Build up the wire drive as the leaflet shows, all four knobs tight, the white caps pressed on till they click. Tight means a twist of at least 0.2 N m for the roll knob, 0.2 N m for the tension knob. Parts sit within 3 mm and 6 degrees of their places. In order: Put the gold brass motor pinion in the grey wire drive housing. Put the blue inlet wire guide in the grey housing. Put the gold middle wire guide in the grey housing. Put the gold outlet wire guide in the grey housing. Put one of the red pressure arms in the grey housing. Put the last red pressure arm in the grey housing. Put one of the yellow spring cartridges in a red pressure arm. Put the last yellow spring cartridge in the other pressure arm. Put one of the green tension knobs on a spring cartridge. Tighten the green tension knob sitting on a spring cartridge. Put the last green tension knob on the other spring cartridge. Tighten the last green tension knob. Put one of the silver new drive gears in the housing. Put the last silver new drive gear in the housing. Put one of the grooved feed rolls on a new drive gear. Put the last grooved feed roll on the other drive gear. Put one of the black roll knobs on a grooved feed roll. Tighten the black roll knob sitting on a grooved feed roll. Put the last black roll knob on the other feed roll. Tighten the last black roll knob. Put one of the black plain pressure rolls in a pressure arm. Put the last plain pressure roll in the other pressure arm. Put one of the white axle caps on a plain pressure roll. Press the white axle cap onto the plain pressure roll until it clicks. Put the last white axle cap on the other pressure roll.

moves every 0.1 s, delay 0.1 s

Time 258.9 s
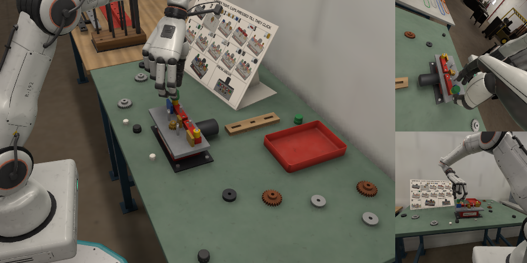C539 R484649486498600501469500405042t521535676i534598678m509598678r486557593l470555585e425572442

R499491499500481500500
R499491499500482500500
R500492499500482499500
R503492499500482499500
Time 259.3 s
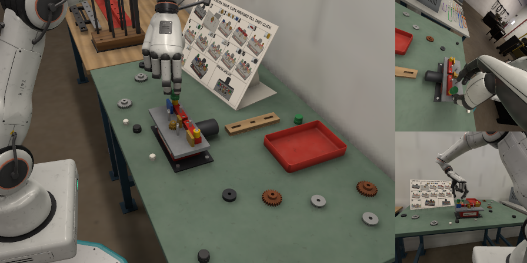C539 R484646486498600501497501400042t521535676i534598678m509598678r486557593l470555585e419568439

R507493499500482499500
R514496499500482500500
R520497499500481500500
R524498499500481499500
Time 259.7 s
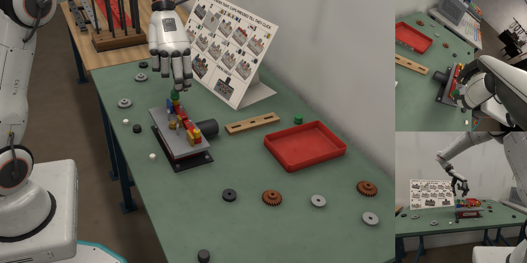C539 R489644486498600500526501403042t521535676i534598678m509598678r486557593l470555585e416565435

R524498500500481499500
R523497499500482499500
R523497498501482499500t500502500i500499500m500498500
R524497498501482499500i499500500m500499500
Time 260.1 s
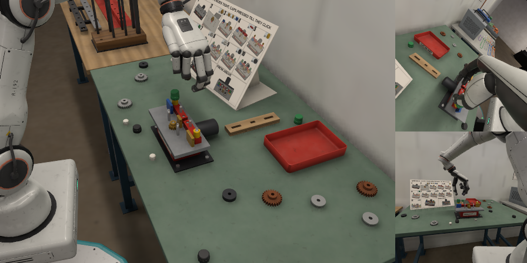C539 R500644487498600499552500415042t521535676i534598678m509598678r486557593l470555585e415564433

R524498499501481498500t501511498i499496500m500495499r500500498l500500497
R524497499501481498500t500502500i500497500m500498500r500500501l500500499
R524496499501482499500t500506499i500497500m500496499r500500499l500500499
R526497499501482499500t499496501i500500501m500501500r500500502l500500502
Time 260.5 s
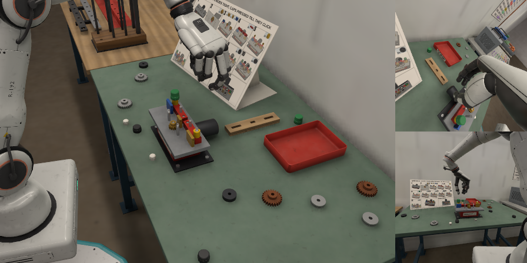C539 R511643487498600498575500433032t522541676i534595678m509594677r486557593l470555583e415563429

R527499499501481498500m500501501l500500501
R528501499501481498500t500496501
R529503500502482499500
R532506500502482499500
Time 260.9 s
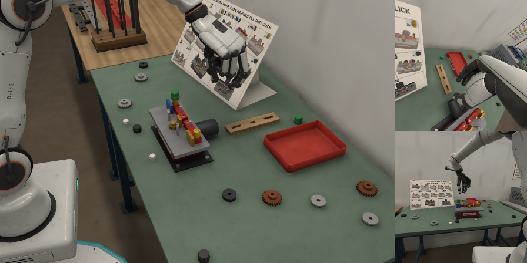C539 R523644487498600498591500458036t521538676i533596679m509595678r486557594l470555585e417562427

R535507500501482499500
R537508500501482499500
R538508501502481498500
R538508501502481498500
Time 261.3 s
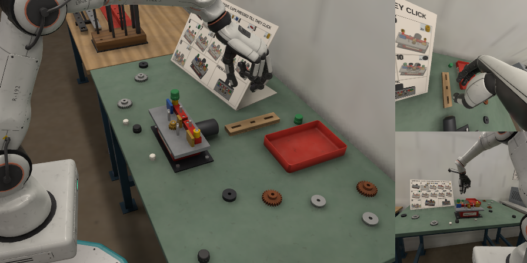C539 R539647488498600497599501485036t521538677i533595679m509595678r486557594l470555585e423565427

R538507501502482498500
R538507501502482499500
R537508501502482499500
R538507501502482498500
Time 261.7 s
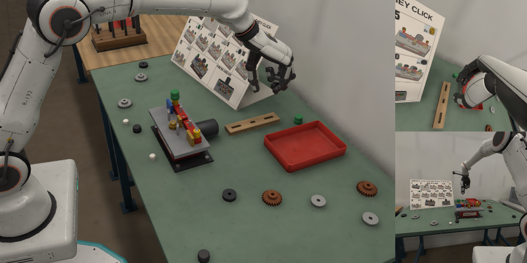C539 R555651489499600497599502514036t521538677i533595679m509595678r486557594l470555585e434570427

R539507500502482498500
R539513501502482499500
R539521502502483499500
R533528501502487499500
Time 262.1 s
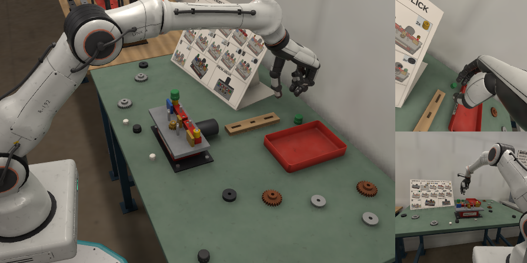C539 R572657491500600497591502541036t521538677i533595679m509595678r486557594l470555585e448581429

R526529500502491499500
R517522500502494499500
R511514500502497499500
R505506500
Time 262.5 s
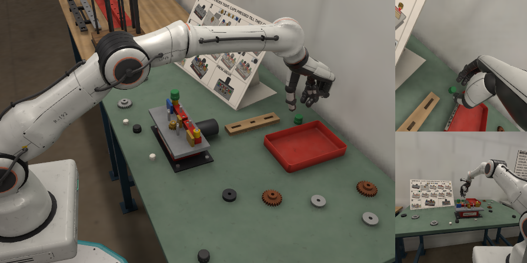C539 R582668491500600498585501553036t521538677i533595679m509595678r486557594l470555585e461596430

hold
hold
hold
R500503500t500501500i500499500m500499500
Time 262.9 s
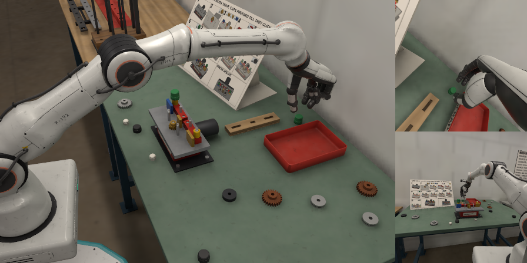C539 R583669491501600499585500553036t521538677i533595679m509595678r486557594l470555585e462598430

R500508501
R500514502
R501517501
R501517501
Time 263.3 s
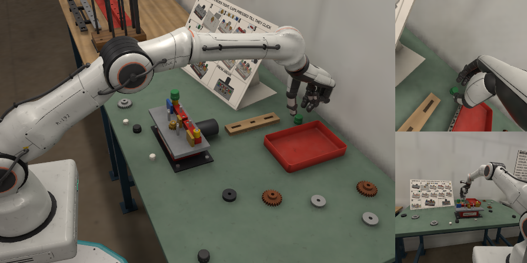C539 R584673492501600499585500553034t521539677i533595679m509594678r486557594l470555585e462600430

R500515500
R499510500
R499505499
R499501499
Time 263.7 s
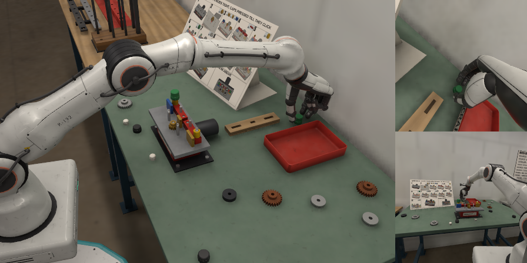C539 R584680493500600499585500553034t521539677i533595679m509594678r486557594l470555585e463602431

R499500499
hold
hold
Rt500503500i500496500m500497500
Rt500505500i500493500m500494500
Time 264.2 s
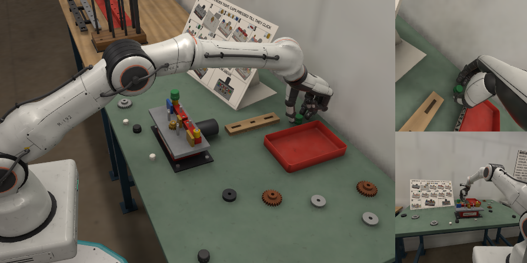C539 R584680493501600499585500553034t521539677i533594679m509594678r486557594l470555585e463601431

hold
Rt500504500i500493500m500494500
Rt500504500i500493500m500494500
Rt500504500i500493500m500494500
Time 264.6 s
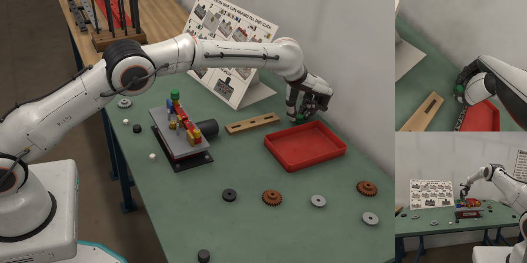C539 R584680493501600499585500553021t522544677i533586679m509587678r486557594l470555585e463601431

Rt499500500m500499499
Rt500507498i499496498m500497498r500500498l500500499
Rt501514496i499494497m500494497r500500496l501500496
Rr500500496l501501496
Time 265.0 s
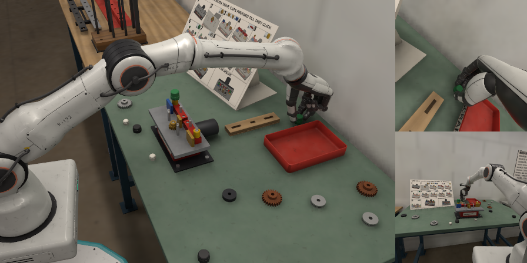C539 R584680493501600499585500553017t521545677i534582678m509585678r486557593l470555584e463601431

Ri499494498r500500496l501501496
Rr500500496l501501496
Rt502513497r500500496
Rr499501496l500501497
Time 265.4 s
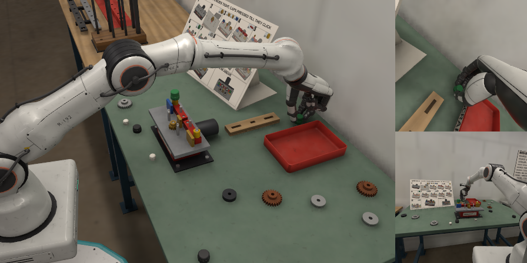C539 R584680493501600499585500553016t521546676i534582678m509584678r486557587l470557578e463601431

Rr499501496l500501497
R499498499
R498493499r500501496l500501497
R497487499
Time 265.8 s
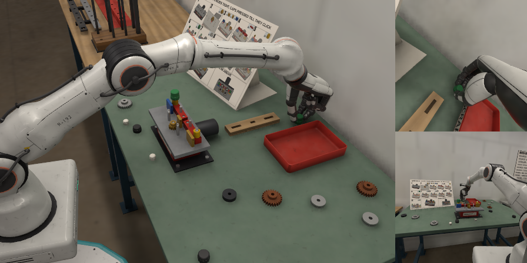C539 R584680493501600499585500553016t521546677i534582678m509585678r486558583l470558575e463601431

R495477498
R492470496500499500500r500502498l500501499
R485463491t502513496i499493498m500493497
R477462485500498500500r499502499
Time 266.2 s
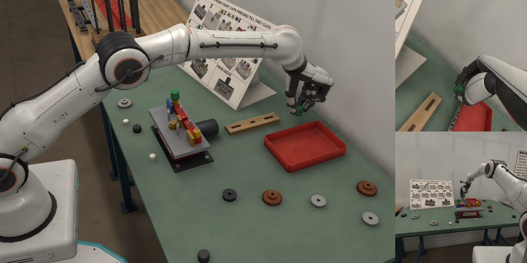C539 R581670492501600499584499554016t521546677i534582678m509585678r486559580l469559573e461597430

R467466481499497500500r499502499
R461474477499496501500t502515496i498492497m499492497
R458480476499496501500t503517495
R458483475499496501500t503518495i498491497m499491497
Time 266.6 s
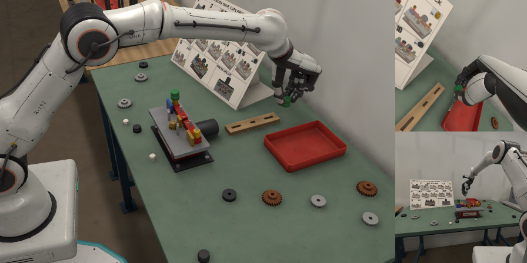C539 R567656484502600499582499557016t522546676i534582678m509584678r485561579l469560572e448579423

R456485476499496501500
R454485476499496501500
R454485476499495501500
R457485475499495501500
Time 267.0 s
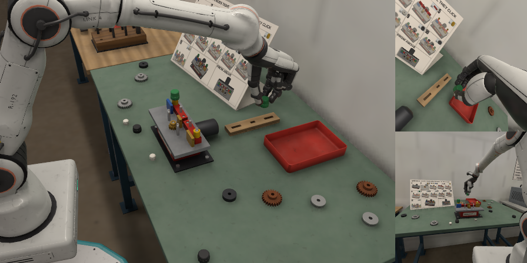C539 R548650474504600499578498562015t522546676i534582678m509584678r485561579l469560572e430565415

R458486475499496502500
R457488475499496502500
R457491476499496502500
R458493476499495502500
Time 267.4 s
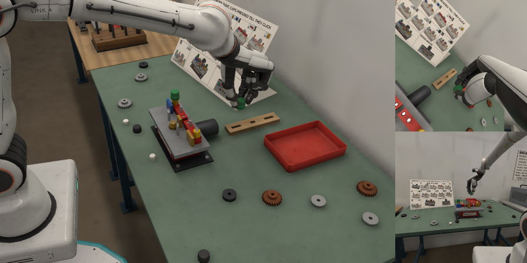C539 R529644464505600498574498567015t522546676i534582678m508584678r485561579l469560572e411557408

R457497477499495502500
R456499477499496502500
R459502478499496502500
R463505480499496502500
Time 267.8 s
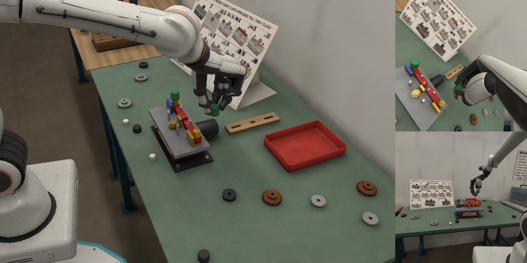C539 R510643454505600498570498571015t523547676i534582678m508584678r485561579l469560572e393554402

R475511486
R486516493
R494514497500499501500
R498508498500499501500t500512497i498493498m500494497
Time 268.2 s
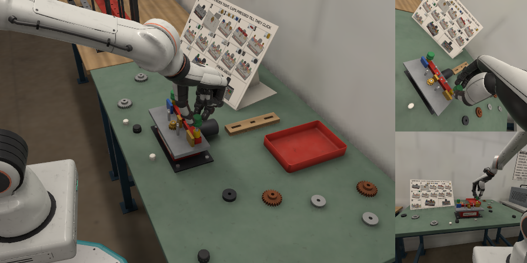C539 R501649450504600498568499573015t523547676i534582678m508584678r485561579l469560572e383555399

hold
hold
hold
R500501500
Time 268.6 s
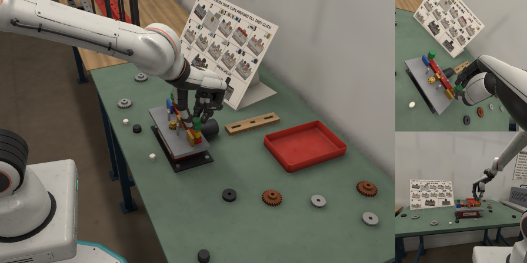C539 R501650449503600498568499574016t522546677i534582678m509584678r485561579l469560572e384554400

R501501499
R500501499
R500501499
R500502499
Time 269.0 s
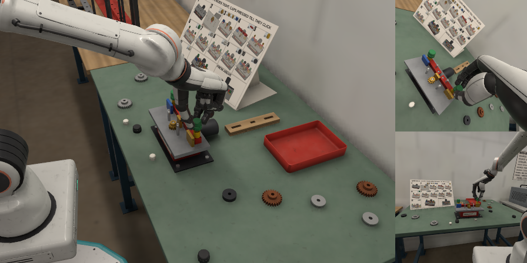C539 R501650449503600498568499574016t522546677i534582678m509584678r485561579l469560572e385554400

R500502499
hold
R499502500
hold
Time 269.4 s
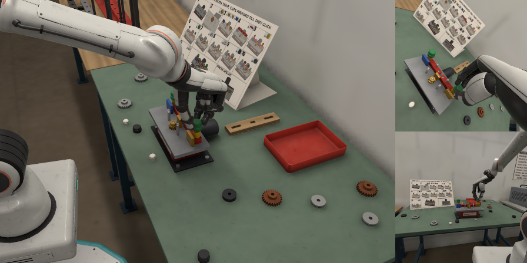C539 R501651449503600498568499574016t522546677i534582678m509584678r485561579l469560572e385554400

R499502499t502514495
R499501499t502513496
hold
Rt501515496i498492497m500493497
Rt502516495i498491497m500492497
Rt502517495
R499501499500503500500t502516495
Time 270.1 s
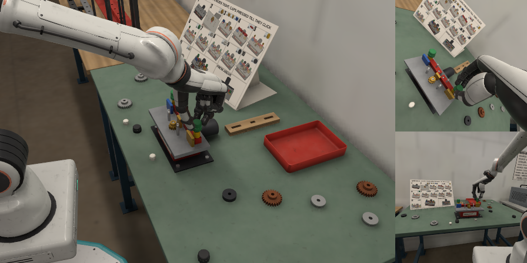C539 R501652449503600498568499574015t522546676i534582678m509584678r485561579l469560572e385554400

R499500499500506500500
R499501499500509500500
R499501498500511500500
R499501498500512501500t502515496i498492497
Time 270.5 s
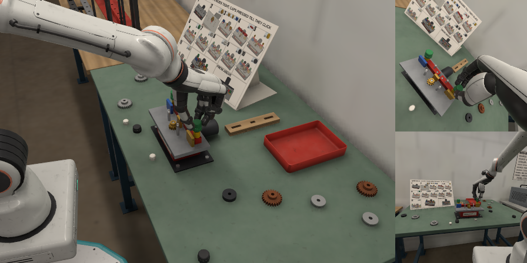C539 R501652449503600498575499566015t522547676i534582678m509585678r485561579l469560572e383555399

R499501499500513501500
R499501499500514501500
R499501498500514500500
R499501498499514500500
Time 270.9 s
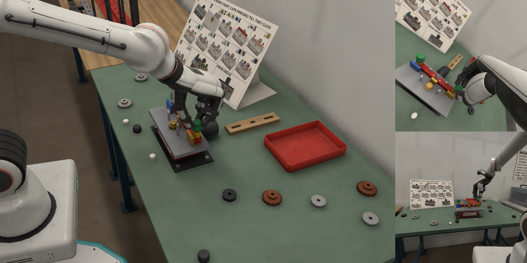C539 R501652449501600499587499550015t522547676i534583678m509585678r485561579l469560572e381555398

R499501499499515501500
R499501499500515501500
R499501498500515500500
R499501498500516500500
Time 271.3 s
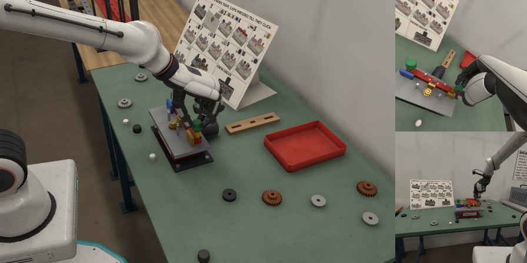C539 R501652449501600499596500529015t522547676i534583678m509585678r485561579l469560572e380555397

R499501498500515501500
R499501498500513501500
R499501498499512500500
R499501499499513500500
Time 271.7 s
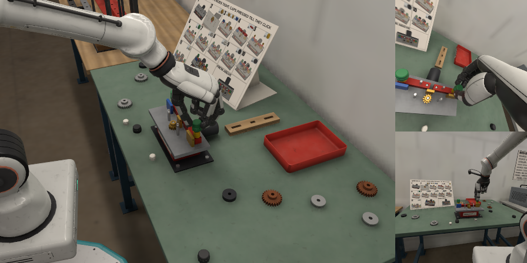C539 R501652449500600499600500509015t523547676i534583678m509585678r485561579l469560572e380555396

R499501499500515501500t500514496
R499501498500518501500
R499501498499522500500
R499501499499525500500
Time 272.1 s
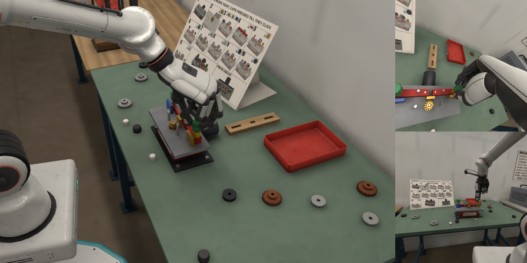C539 R501652449500600500599500484015t523547676i534583678m509585678r485561579l469560572e383555396

R499501499499527501500
R499501498500527501500
R498501498500527501500
R498501499499528501500
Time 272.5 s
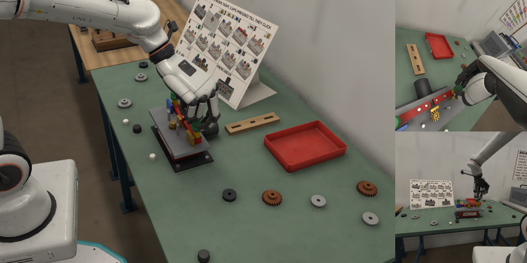C539 R501652448500600500585500447015t523547676i534583678m509585678r485561579l469560572e390554401

R498501499499528501500
R498501499499527501500
R498501498500527501500
R498501498500528501500
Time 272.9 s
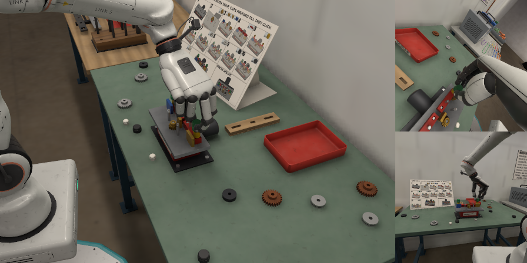C539 R501652448500600499556499417015t523547676i534583678m509585678r485561579l469560572e400555409

R498500499500528502500
R498500499500527502500
R498500498500527501500
R497500498500528501500
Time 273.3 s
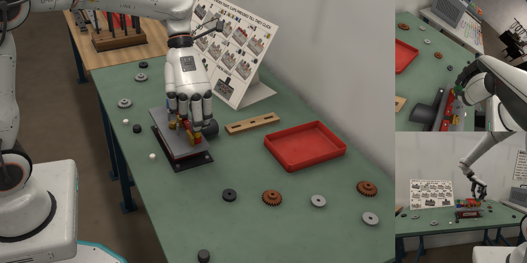C539 R501652448499600500518500402015t523547676i534583678m509584678r485561579l469560572e411558417

R497500499500528501500
R497500499500527501500
R497500499500527501500
R497500499501528501500
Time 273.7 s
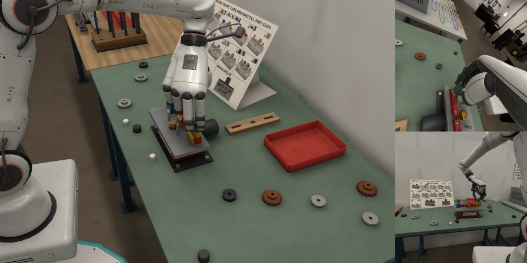C539 R501652448499600500476500403016t523546676i534583678m509584678r485561579l469560572e420562423

R497500499501528501500
R497500499501528501500
R497500499500527501500
R498500499500527501500t498515496m500494498
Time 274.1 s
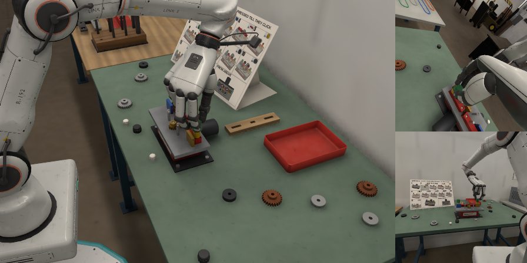C539 R501652448500600501439500421016t523546677i534582678m509583678r485561579l469560572e429567425

R498500500501528500500
R498500500501528500500
R498501500501527501500
R498501500501526501500
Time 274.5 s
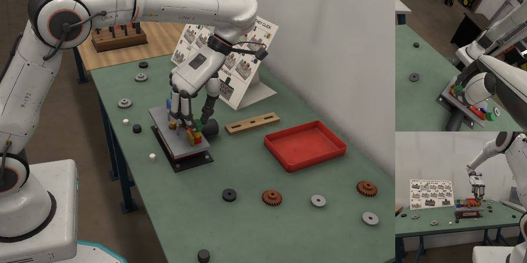C539 R500652448500600501412500452016t521546677i533581678m509584678r485561579l469560572e435570424

R498501500501525500500t501516495i499494498m499494497
R498501500501522500500
R498500500501519500500
R498500500501512500500
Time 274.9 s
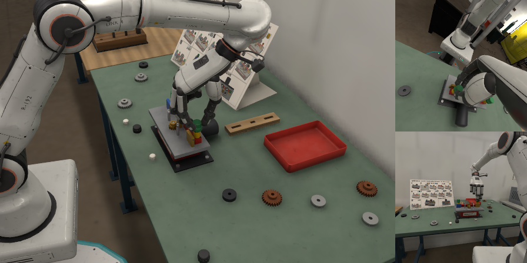C539 R500652448500600501401500486015t521546676i534581678m509584678r485561579l469560572e438571421

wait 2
Rt501512497i499495498m500495498
Rt500504499i500498499m500498499
Rt500499500i500501500m500501500
Rt500499500i500502500
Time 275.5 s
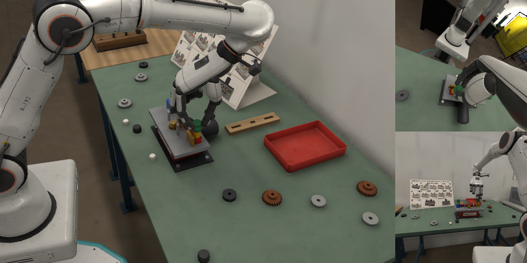C539 R500652448500600501400500492017t521545676i534582678m509584678r485561579l469560572e438570419

Rt500499500i500502500m500502500
Rt500498500i500503500m500503500
Rt500495500i500507500m500507500r500499502l500499502
Rt500488499i500514500m500512500l500500504
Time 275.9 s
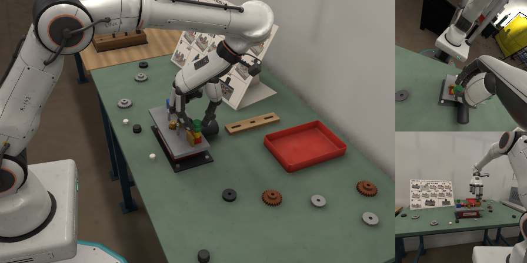C539 R500652448500600501400500492022t521542677i534585678m509587678r485561579l469560572e438570419

Rt500490500i500513500m500511500r500497508l500498505
Rt500496500r500498505l501497508
Rr501496506
Rr500497505l501500504
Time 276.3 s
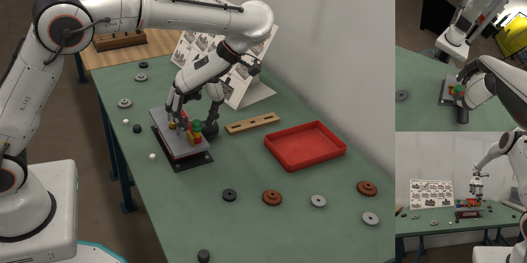C539 R500652448500600501400500492045t521533676i534599678m509599678r486558586l469556580e438570419

Rr500498504l501500502
Rr500500503l501500502
R499499499500498500500r500501502
R499499499500491500500r500501502l500499501
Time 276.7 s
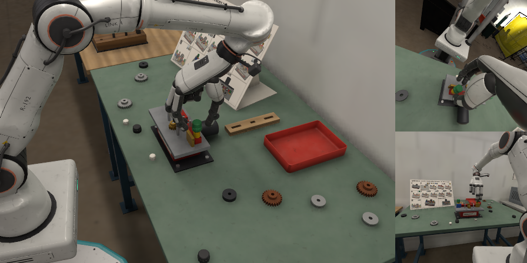C539 R500652448500600501400500492044t521534676i534599678m509599678r486555591l470556583e438570419

R499499499500481500500r500501502l500499501
R499499500500471500500
R499499500499463500500r500501501
R499500500499457500500
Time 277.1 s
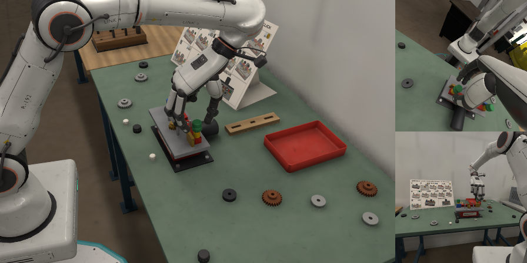C539 R500652448500600502409501459044t521534676i534599678m509599678r486556594l469555585e437570422

R499500500499453500500
R499499499499450500500
R499498499499450499500
R499499499499451499500
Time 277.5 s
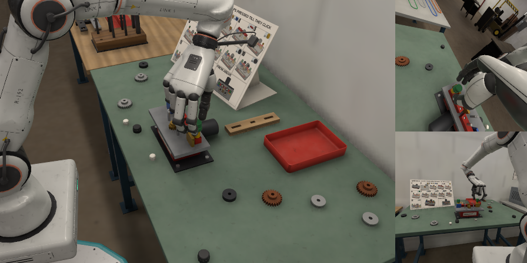C539 R500652448498600502458501409044t521534676i534599678m509599678r486557594l469555585e428566425

R499499499499451499500
R499498499500450499500
R499498499500450499500
R499498499500451499500
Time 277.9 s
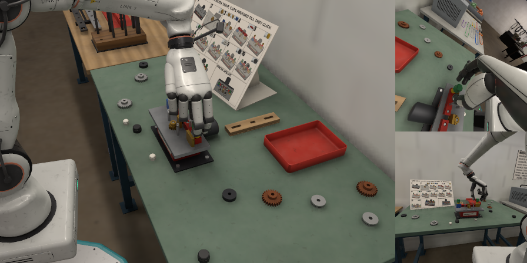C539 R501652448498600500532501405044t521534676i534599678m509599678r486557594l469555585e411558417

R498498499501450499500
R498498499501451499500
R498498499501452498500
R499499499501459498500
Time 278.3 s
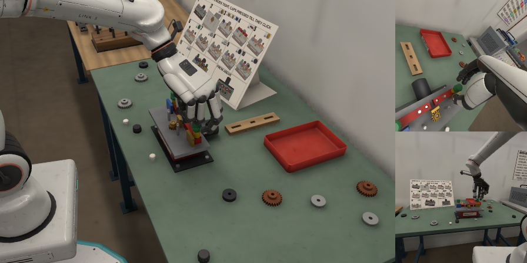C539 R501652448498600498588501453044t521534676i534599678m509599678r486557594l469555585e393554403

R499499499502465499500
R500499499502470499500
R500498498502474499500
R500499499501477499500
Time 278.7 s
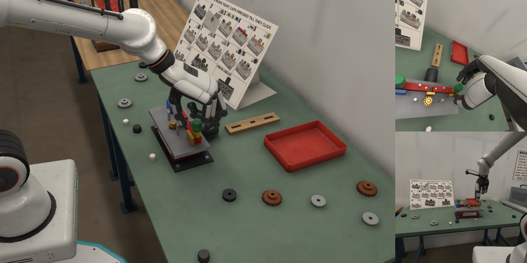C539 R501652449499600498600501504044t521534676i534599678m509599678r486557594l469555585e382555396

R500499499501479499500
R500499499501481499500
R500499499502481500500
R500499499502481500500
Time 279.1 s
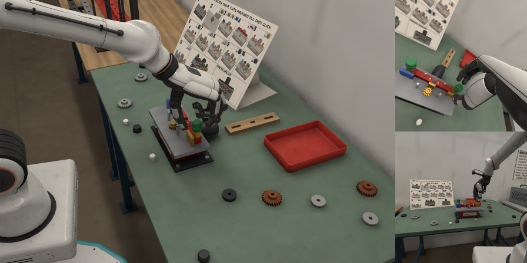C539 R501652449500600497594501535044t521534676i534599678m509599678r486557594l469555585e380555397

R500499499501481500500
R500500499501480500500
R501500499501479500500
R501500499501478500500
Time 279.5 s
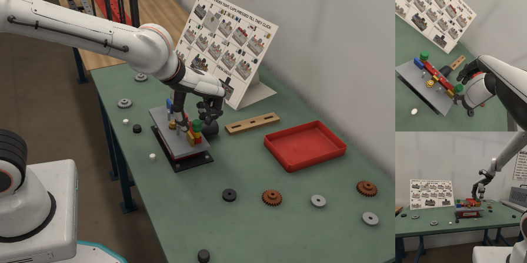C539 R501652449501600498579501562044t521534676i534599678m509599678r486557594l469555585e382555399

R500499500501475501500
R499499500501473501500
R500500499501470501500
R501500499501465501500
